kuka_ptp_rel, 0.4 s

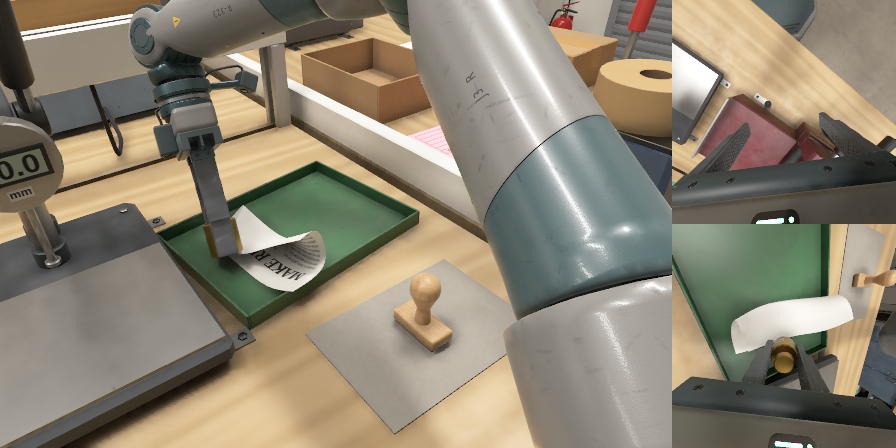R joints -28 125 -2 74 -30 93 128, 452 -595 30, -28 41 -87, -48 72 50, 41. L joints 124 -19 -118 14 136 -112 34, 678 -79 245, 0 0 -100, 0 100 0, 128. Torso joints 518. Camera 213 -121 409, 16 -81 -57, -99 -17 -3

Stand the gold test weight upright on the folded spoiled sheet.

R: PTP_REL {A1 2.15, A2 0.67, A3 0.74, A4 4.62, A5 -6.51, A6 -1.88, A7 -7.11}
R: GRIP(30.9)
L: PTP_REL {A1 -0.16, A2 -0.32, A3 -0.08, A4 -0.75, A5 -0.10, A6 -0.30, A7 -0.30}
